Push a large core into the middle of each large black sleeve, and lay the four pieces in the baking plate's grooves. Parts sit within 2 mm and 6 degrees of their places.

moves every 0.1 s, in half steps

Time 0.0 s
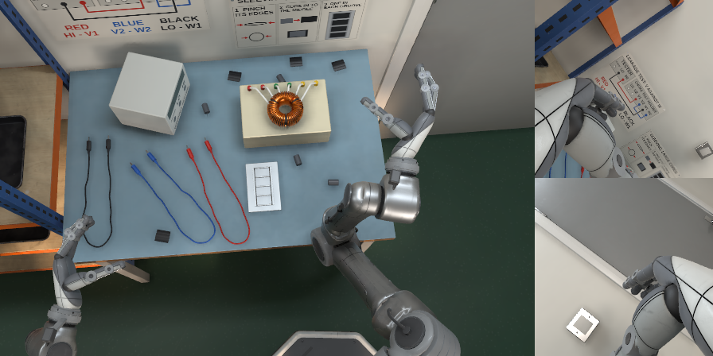C573 R558735370453488587588484545104t509490633i525612635m507613635r489613631e536830308 L407767298577493563564499423104t509510633i525388635m507387635r489387631e414827187

R501498497 L501498497
Li499500500m500502500
Li497500500m499521498r499511501
Li494500500m498547484r499545493
Li493500500m500558458r500563468
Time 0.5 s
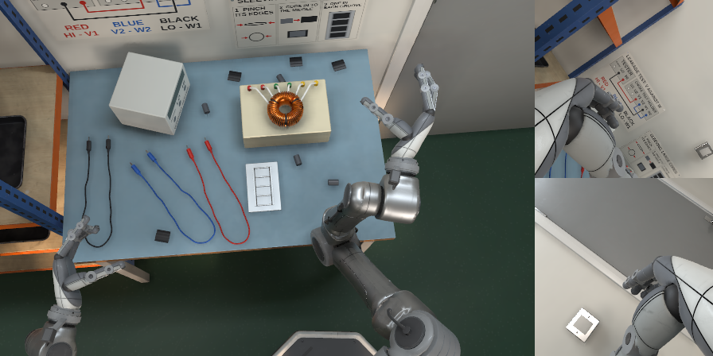C573 R558735370453488587588484545104t509490633i525612635m507613635r489613631e536830309 L407767298577493563564499423087t509510633i520388635m505425626r487419629e414827187

Lm501540454r501552444
Lm502516468r502523451
hold
Lm500501493r500500492
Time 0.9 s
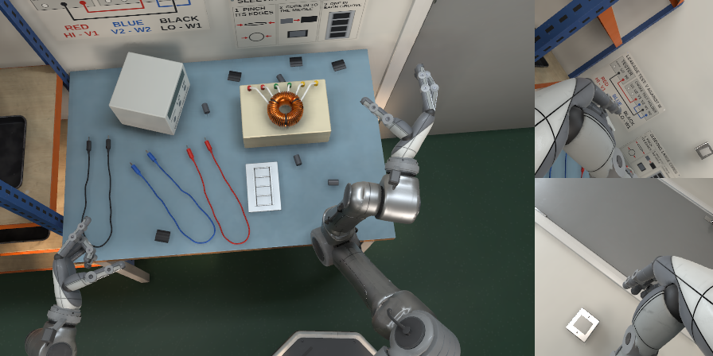C573 R558735370453488587588484545104t509490633i525612635m507613635r489613631e536830309 L407767298577493563564499423073t509510633i517389635m507453585r489457573e414827187

hold
Ri499500500m500498500 Lm500500497
Ri497500500m499479498r500489501
Ri494500500m498453484r499455493
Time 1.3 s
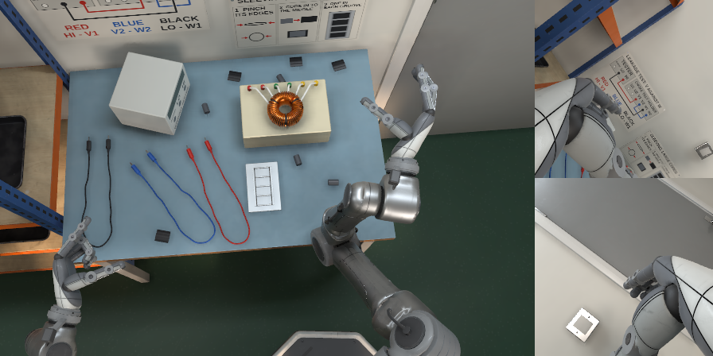C573 R558735370453488587588484545099t509490633i523612635m506598634r489605632e536830309 L407767298577493563564499423073t509510633i517389635m507453581r489457572e414827187

Ri493500499m500442458r499437468
Rm501460454r500448443
Rm502484468r500477450
Rr501495478
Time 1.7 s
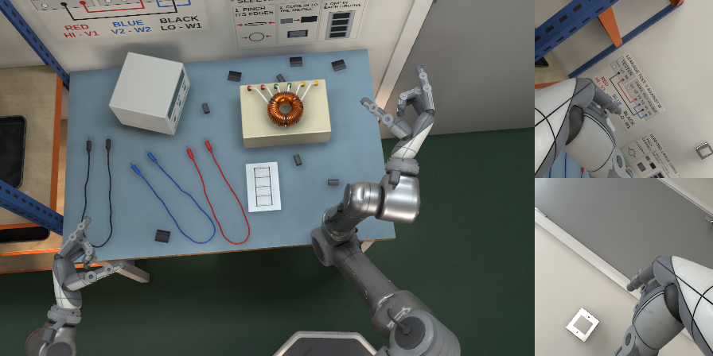C573 R558735370453488587588484545074t509490633i517612634m506548586r488543575e536830308 L407767298577493563564499423073t509510633i517389635m507453581r489457572e414827187

Rm500499493r501500493
hold
hold
hold
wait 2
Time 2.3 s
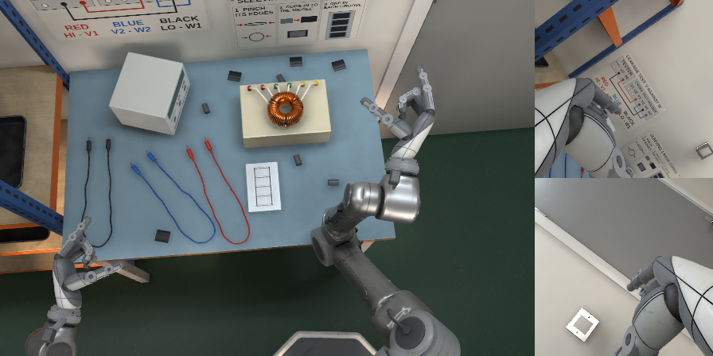C573 R558735370453488587588484545073t509490633i517612634m506547581r489543572e536830309 L407767298577493563564499423073t509510633i517389635m507453581r489457572e414827187

R502494499 L502492499
R502482499e498486496 L502482499e502482504
R503466497e500470494 L501466497e502466504
R503452497e498456496 L503452497e502454504
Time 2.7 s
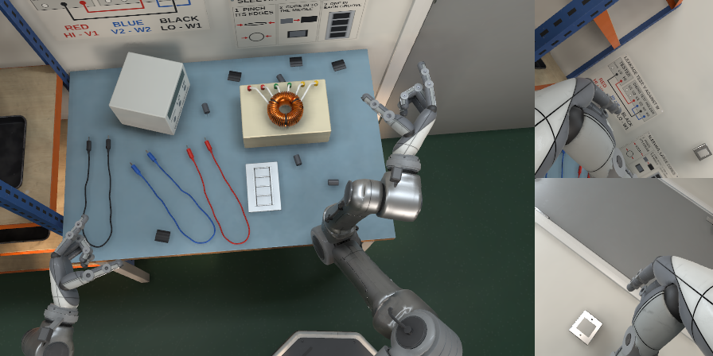C573 R558732370453488587588484545073t509490633i517612634m506547581r489543572e536826309 L407763298577493563564499423073t509510633i517389635m507453581r489457572e414824187

R503444497e496448506 L503442497e495450504
R501444497e494448507 L502444499e495450504
R501452497e496454502 L502452499e500454504
R501456497e498462496 L501458497e502458504
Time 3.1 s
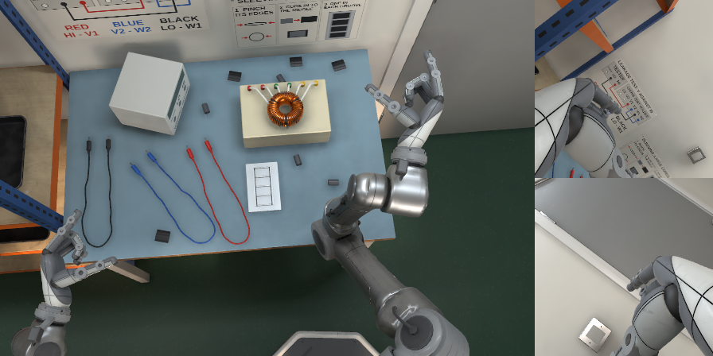C573 R558721370453488587588484545073t509490633i517612634m506547581r489543572e536815310 L407752298577493563564499423073t509510633i517389635m507453581r489457572e413813188

R502458499e500462494 L501458497e502458504
R502456499e500460494 L501454497e502456504
R501454497e498458496 L502454499e502454504
R503454497e498458496 L502454499e499456503
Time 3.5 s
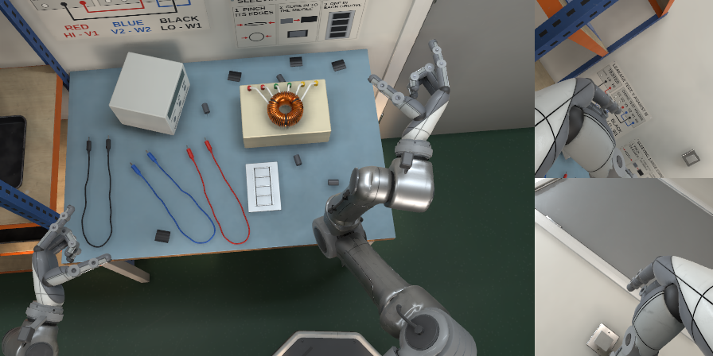C573 R558711370453488587588484545073t509490633i517612634m506547581r489543572e536807310 L407742298577493563564499423073t509510633i517389635m507453581r489457572e413804188

R503456497e498462494 L501456497e502458504
R501466497e501472487 L503466497e507464501
R501482497e500486485 L503482497e507478501
hold
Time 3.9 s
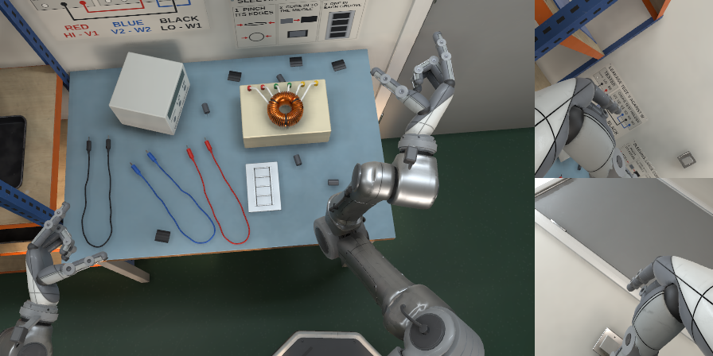C573 R558706370453488587588484545073t509490633i517612634m506547581r489543572e536800308 L407737298577493563564499423073t509510633i517389635m507453581r489457572e414797187

hold
hold
hold
hold
hold
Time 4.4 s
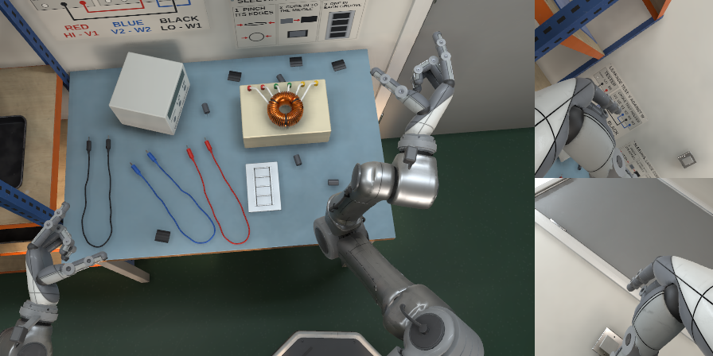C573 R558706370453488587588484545073t509490633i517612634m506547581r489543572e536800308 L407737298577493563564499423073t509510633i517389635m507453581r489457572e414797187

hold
hold
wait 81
R474488500503492492500t501505501i500491502 L502506495504502483500t501495501i500503501
R442476501508482484500t501508501i499488502 L501516493508504466500t501492501i499507501
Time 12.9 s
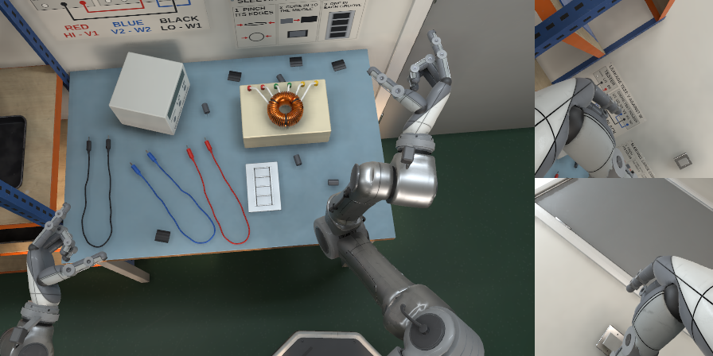C573 R554704370449488585585480548068t509493634i517607635m506547581r489543572e536800309 L407738297577486563563495422069t509507634i517391635m507453581r489457572e415798187

R414470502512472477500t502511500i500487501 L503526492509506450500t502489500i500510500
R398472500512468473500t502510500i500489499e516502506 L505530491511508443500t502490500i500510500
R389480495512466471500t502510499i500490495e520504507 L507530491511510439500t502490499i500509498
R385488490511464469500t502509496i500490492 L507528491511512439500t502491496i500509495
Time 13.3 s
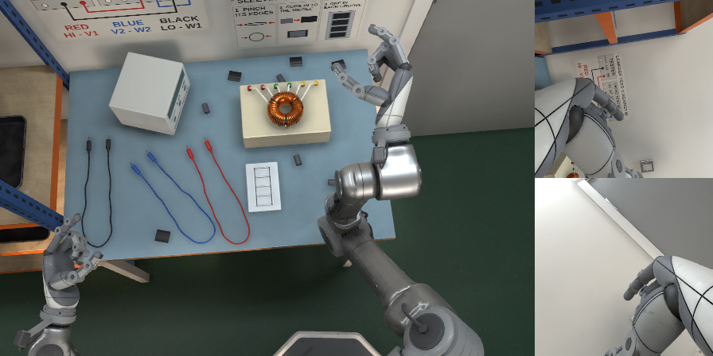C573 R531700369430494571567461562046t511507633i516591632m506547581r489543572e538800310 L407743296568452556552477418048t511493633i517405635m507453581r489457572e427810189

R385500485508464468500t502510493i500491490 L509526490511514439500t502490492i499510492
R386510483506464469500t502510490i500491493 L509524490509514440500t503490490i500509490e553534497
R389522479505464470500t502510492i500496496 L509524490509516440500t502490492i500509493e533526480
R391532474504466468500t501503496i500496499 L508522488507516440500t500495499i500502500r500500499e527522476
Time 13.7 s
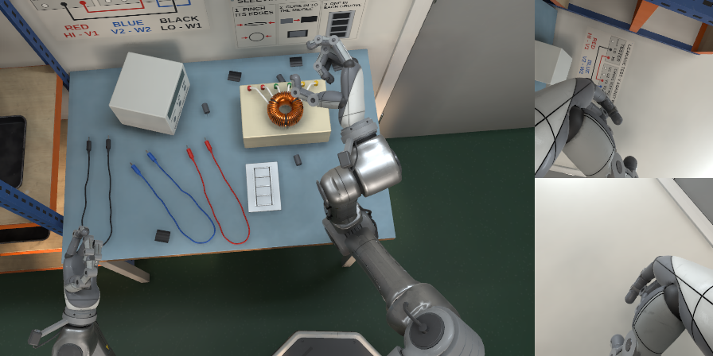C573 R507703366415508552540446574028t515520623i517581624m506547581r489543572e542800311 L408747294546424546529464411028t515480623i516418624m507453581r489457572e438817188

R395544473502466469500 L507522491507518440500t500492501i501508500m500500497r500500497e531522480
R401552472500466470500t500500499 L510520492506518441500t499503501i500502499m500500499r501500500e529518481
R407562470498468468500 L511518491505520439500t500502498r500500501e532520484
R414568467496468469500t501504500 L511516489505520439500t500501498i500499499m500500502
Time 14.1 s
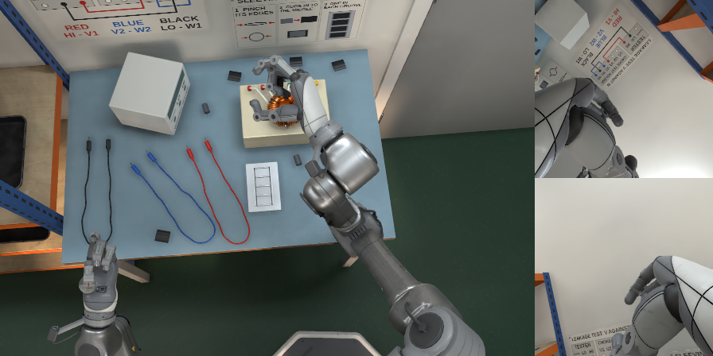C573 R486716359410528533510441580027t515520622i517579624m506547581r489543572e546802310 L408750292514409539500461408028t514481623i517421624m507453579r489457571e444822183

R422576465494470470500t500501500i500498499r500500499 L511516489506520441500m500500501
R429584465493470468500t500504500i501494499m500500498r500501497 L511514489504520442500i501504499
R437592464491472469500t500501500i500501500m501500500r501500500 L511512489504520442500t501491498i502511497m500500497r500500497
R442594461489472470500t500501500i500502500r500500501 L510512487504522442500t500498500i500499500m501500500r501500500
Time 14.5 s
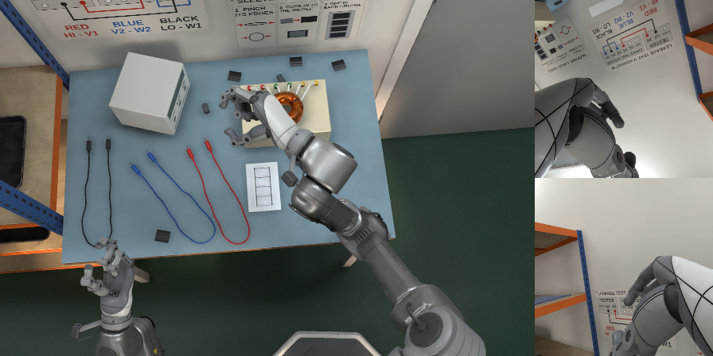C573 R473732353413546515485445582022t515523622i517576623m507547579r489544570e550805309 L408753290484408537475468409022t515477622i518426623m507453579r489457571e453826181

R453600461489474470500m500500501 L510510487504522442500i499496501m500500501r500500501
R460602461488474471500i500501500 L510510487504520442500
R470606460486476471500 L510510487504520442500
R477608460486478471500 L508510488503520440500
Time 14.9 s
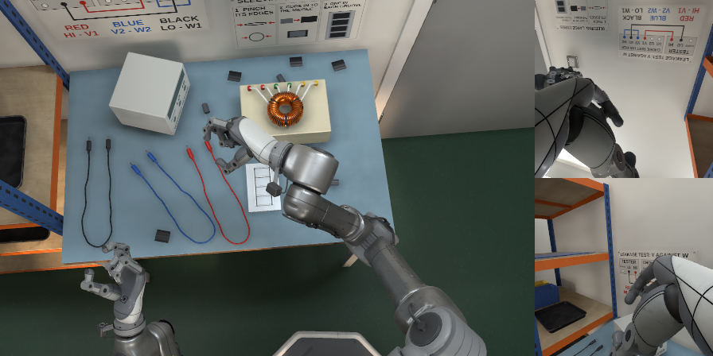C573 R465754344423564496460458581024t515522622i517579623m507547580r489543572e555809306 L409756288453421540451486414023t515477623i517422623m507453580r489457572e459828177

R486610461484480472500 L508508488503522440500
R494608459484480472500 L507506486502520443500
R502608458483480470500 L506506484502520443500
R509606459482482473500 L506508484501520441500
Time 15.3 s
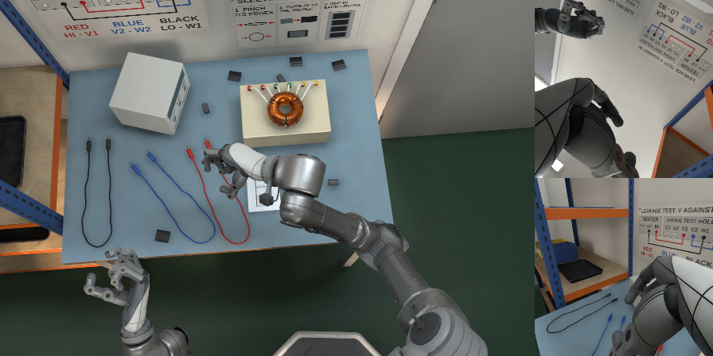C573 R464781334441577476440479578024t515522622i517579623m507547580r489543572e562813302 L409760286429449549437515424023t515477623i517422623m507453580r489457572e460829173

R515600463483486475500 L505508485500518439500
R518588466484488477500 L503506488500516439500
R516570471488490481500 L503506488501516441500
R515552479490492487500 L503508486501516441500
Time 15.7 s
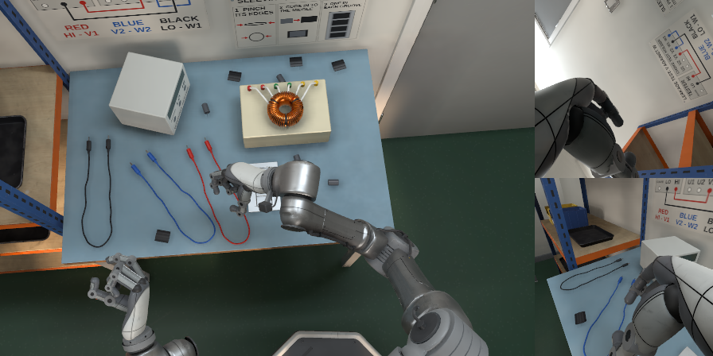C573 R467797328454581464433495574024t515522622i517579623m507547580r489543572e568816299 L409763284421479557440539431023t515477623i517422623m507453580r489457572e459829170

R510528487494496492500 L501508487499514440500
R504508494 L501508487499514440500
L501508487498512438500e483494505
L498508486498510438500e473490503
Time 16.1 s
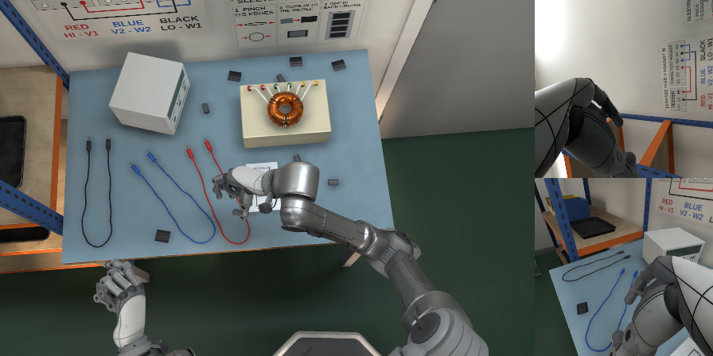C573 R469801327458582461432500573024t515522622i517579623m507547580r489543572e569816298 L410767282427518566458564436023t515477623i517422623m507453580r489457572e457828170

L496510486496508439500e476492510
L496512486496508439500e480492515
L497512488493508438500e467488510
L497514488493504438500e465484510
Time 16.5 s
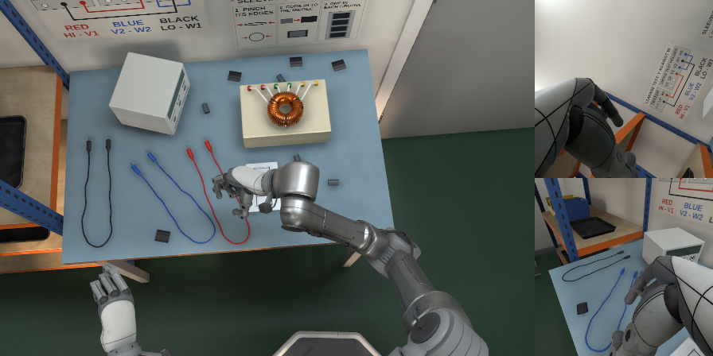C573 R469801327458582461432500573024t515522622i517579623m507547580r489543572e569816298 L409771280446550568486574435023t515477623i517422623m507453580r489457572e451826172

L495516489491502438500e475488519
L495516489491500438500
L495518489490500439500
L493522490487498438500
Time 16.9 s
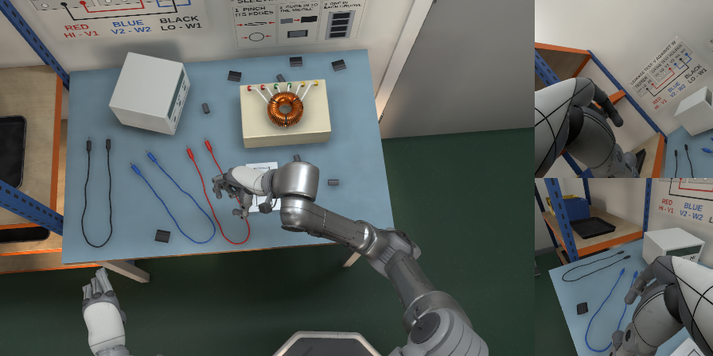C573 R469801327458582461432500573024t515522622i517579623m507547580r489543572e569816298 L409777278474572564519569430023t515477623i517422623m507453580r489457572e448824176

L493524490485496439500
L494524492483494440500e462480514
L493526490481492441500e457478507
L493530490480490441500
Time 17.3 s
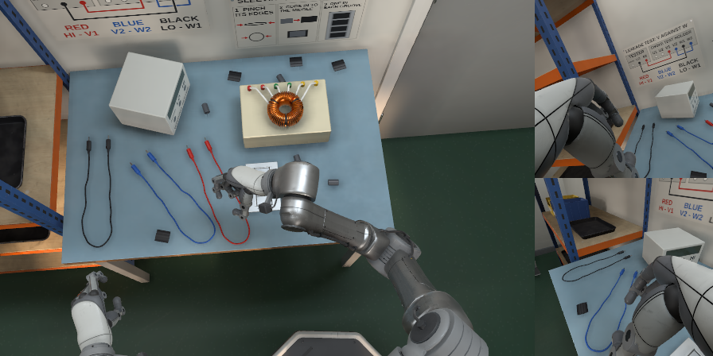C573 R468801327458582461432500573024t515522622i517579623m507547580r489543572e569816298 L409783276506584554548545425023t515477623i517422623m507453580r489457572e442821180

L493532490479488444500
L496536491477488445500
L495546489476488449500e489492515
L496554486479488455500e494498500
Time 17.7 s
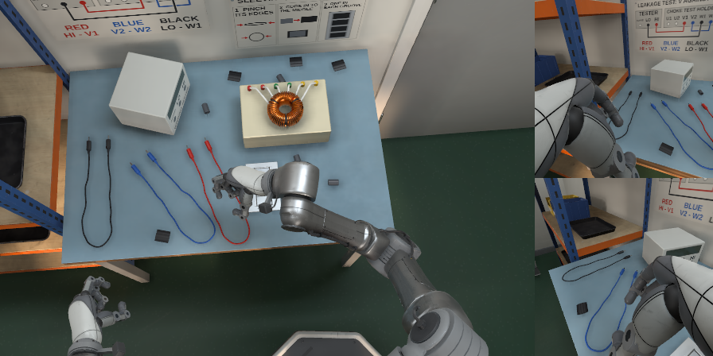C573 R469801327458582461432500573024t515522622i517579623m507547580r489543572e569816298 L409792274535583542566510425023t515477623i517422623m507453580r489457572e440819184

L497558484486490471500e505506487
L500552485493496488500
R501498497 L502532490
L503512497
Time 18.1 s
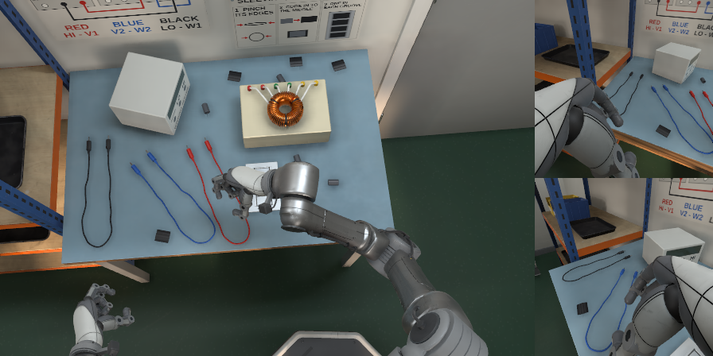C573 R468801327458582461432500573024t515522622i517579623m507547580r489543572e569816298 L409801271542582540568500427023t515477623i517422623m507453580r489457572e442821181

hold
hold
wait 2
R501496497 L501496497
R503496497 L500496496
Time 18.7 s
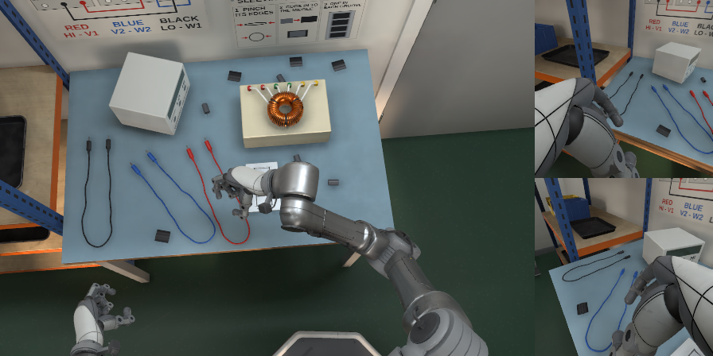C573 R468801327458582461432500573024t515522622i517579623m507547580r489543572e569816298 L409801271542582539568500427023t515477623i517422623m507453580r489457572e443821181

hold
R501498497 L501498497
hold
hold
L531484511496500500500e493492514
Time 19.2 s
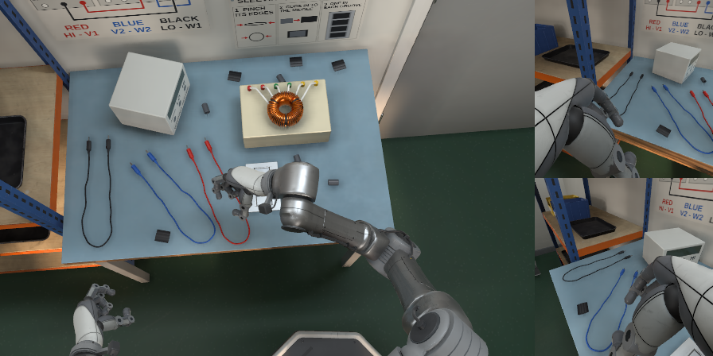C573 R468801326458582461432500573024t515522622i517579623m507547580r489543572e569816298 L410801271542582539568500427023t515477623i517422623m507453580r489457572e442821181

L562470524490500498500e477484518
L589464536488500497500e479480537
L602466542488500497500e474476541
L612472548491500499500e478476542
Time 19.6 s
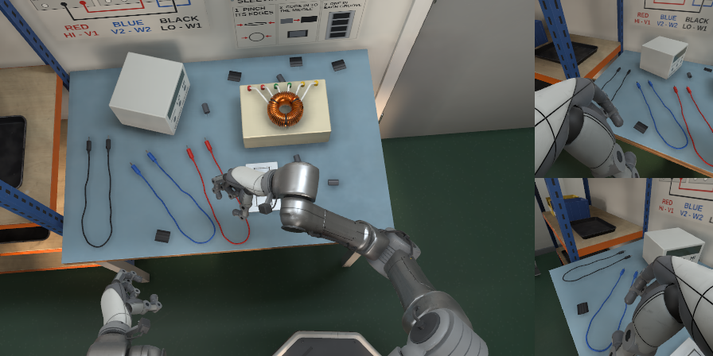C573 R468801326458582461432500573024t515522622i517579623m507547580r489543572e569816298 L426795278543584533568494427023t515477623i517422623m507453580r489457572e439818187

L614484549e488480538
L614500549e503490533
L612512548504502500500e510498524
L604522545509502501500e508502510
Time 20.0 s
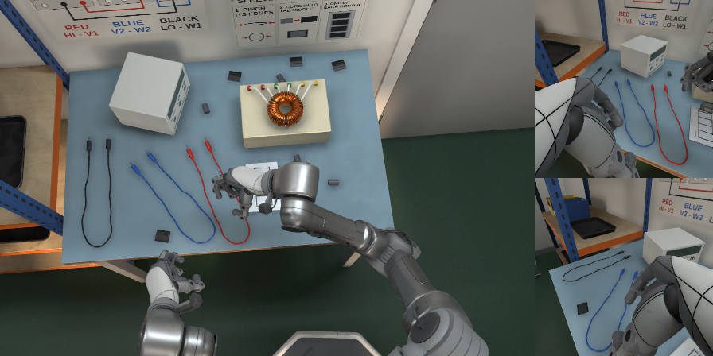C573 R469801326458582461432500573024t515522622i517579623m507547580r489543572e569816298 L452795290542585533569494427023t515477623i517422623m507453580r489457572e438815194

L593528541513502499500e512506502
L572528532513500499500e518510497
L553524523511500500500e513508495
L529514512e505504496
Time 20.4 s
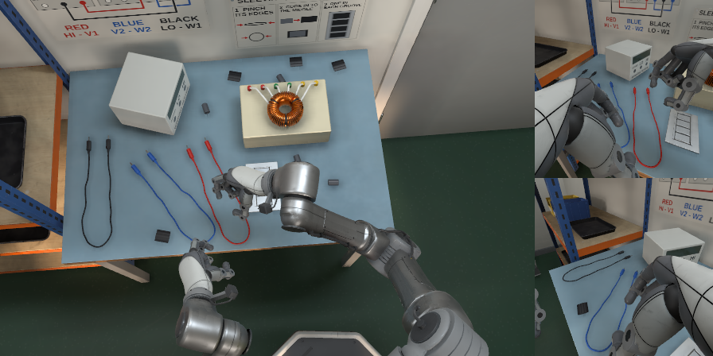C573 R469801327458582461432500573024t515522622i517579623m507547580r489543572e569816298 L466801297542582539568500427023t515477623i517422623m507453580r489457572e441816194

L510506502e498502496
L501498497502500499500
hold
L501498497
hold
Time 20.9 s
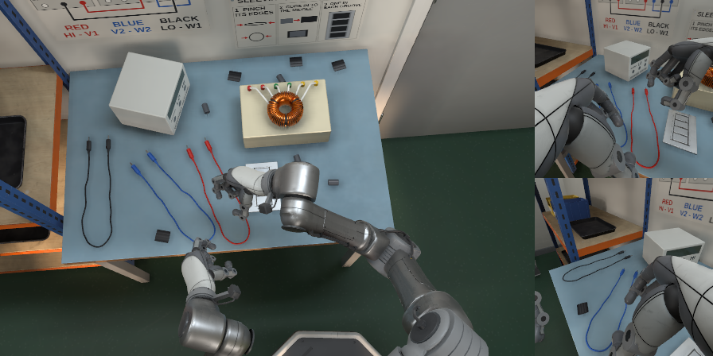C573 R469801326458582461432500573024t515522622i517579623m507547580r489543572e569816298 L466801297542582539569500427023t515477623i517422623m507453580r489457572e441817194

hold
hold
L498500496
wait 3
B501502498
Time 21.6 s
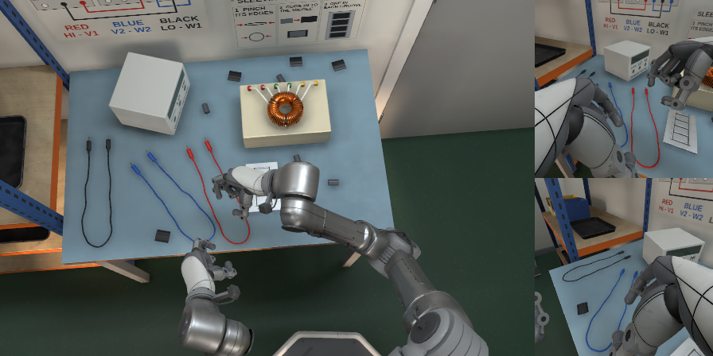C573 R469801326458582461432500573024t515522622i517579623m507547580r489543572e569816298 L466801297542582539569500427023t515477623i517422623m507453580r489457572e441817193

B503506494
B506513487
B510520479
B513527471
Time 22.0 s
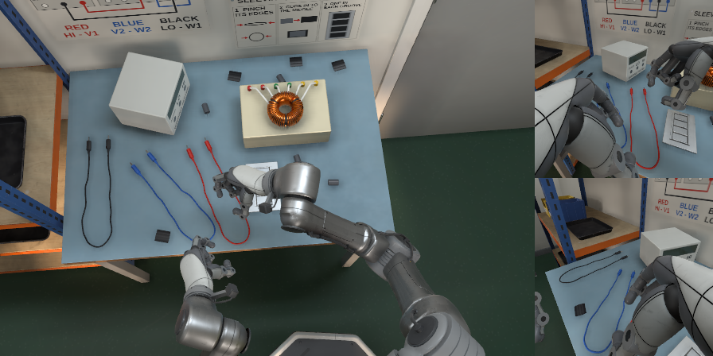C573 R469801327456582463434500576024t515522622i517579623m507547580r489543572e568816296 L465801298543582538566500425023t515477623i517422623m507453580r489457572e436817195

B517533465
B520539458
B523544452
B526549447
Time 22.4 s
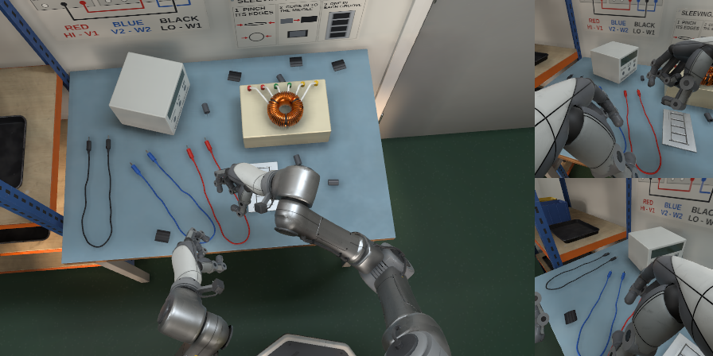C573 R468801330452582468444500583024t515522622i517579623m507547580r489543572e563816287 L461801301547582533557500418023t515477623i517422623m507453580r489457572e421817203

B529554443
B531558438
B533561434
B534562432
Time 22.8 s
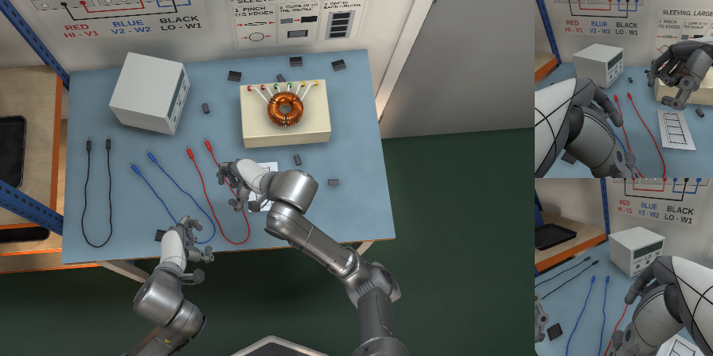C573 R468801335448582477459500591024t515522622i517579623m507547580r489543572e554816276 L456801308552582524541500409023t515477623i517422623m507453580r489457572e399817218

B535564430
B536565429
B536566428
B536566429
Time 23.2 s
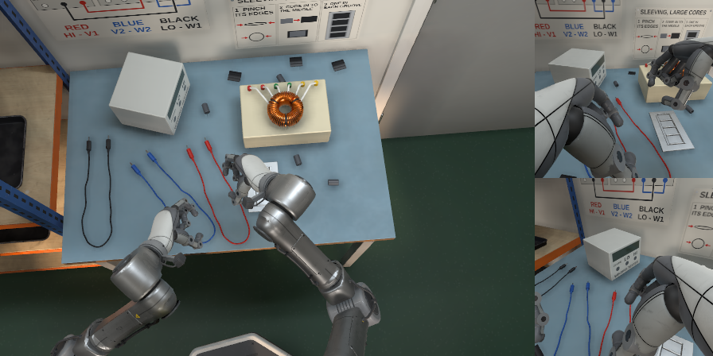C573 R469801340444582488479500598024t515522622i517579623m507547580r489543572e541816265 L452801316556582513522500402023t515477623i517422623m507453580r489457572e378817240

B535565430
B534562433
B532559435
B531556439
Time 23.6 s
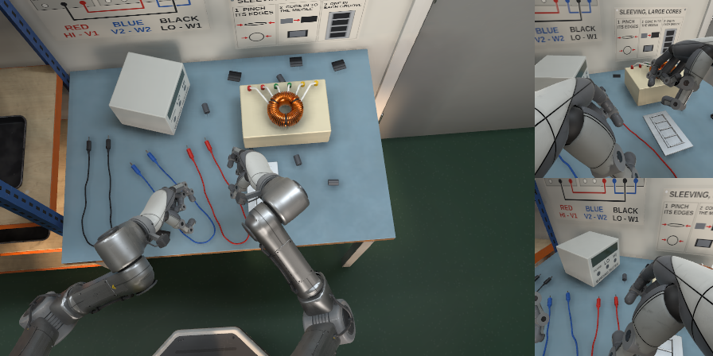C573 R471801345443582499498500600024t515522622i517579623m507547580r489543572e527816257 L449801325557582501502500400023t515477623i517422623m507453580r489457572e362817264

B528553443
B525549448
B522543454
B520537460
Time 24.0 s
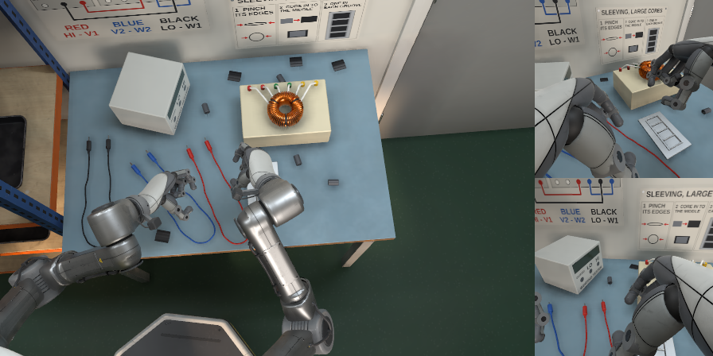C573 R473801349443582508514500599024t515522622i517579623m507547580r489543572e515816253 L448801332557582493487500401023t515477623i517422623m507453580r489457572e353817285

B516531467
B512525473
B509518480
B506511488
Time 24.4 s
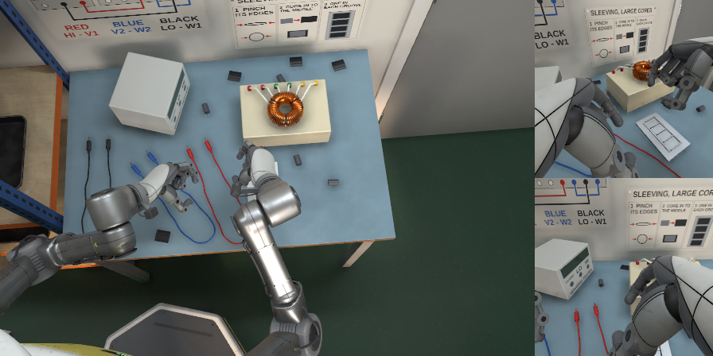C573 R474801350444582513522500598024t515522622i517579623m507547580r489543572e509816251 L448801336556582488479500402023t515477623i517422623m507453580r489457572e349817297

hold
hold
hold
hold
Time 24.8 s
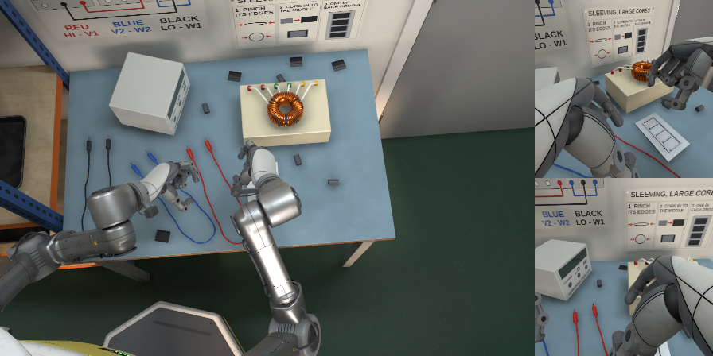C573 R475801350444582513522500597024t515522622i517579623m507547580r489543572e508816251 L449801336556582488478500402023t515477623i517422623m507453580r489457572e349817298

hold
R495500504500502500500 L493500499
R485506521500514500500t500504500i500497500 L473510488
R476514545500526500500t500502500i500498500 L449524476
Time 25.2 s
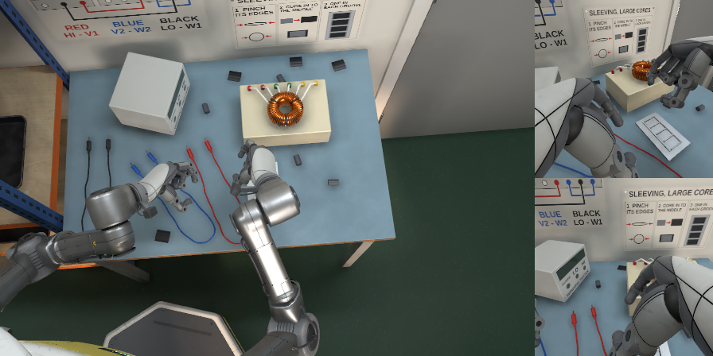C573 R474802352444582515526500597023t515523622i517578623m507547580r489543572e506817252 L447802335556582488478500402023t515477623i517422623m507453580r489457572e347818297

R462524568501538502500t500509498i501491498m500500498r500500498 L424540469501498502500
R455532584501548502500t500502500i500499500m500501500r501500500 L409554465
R450540588503552501500t500504500i500497500m500500499e417508546 L408562463499498503500
R450544588502550499500t500499501i500502501m500500501r500500501e450492547 L413566463
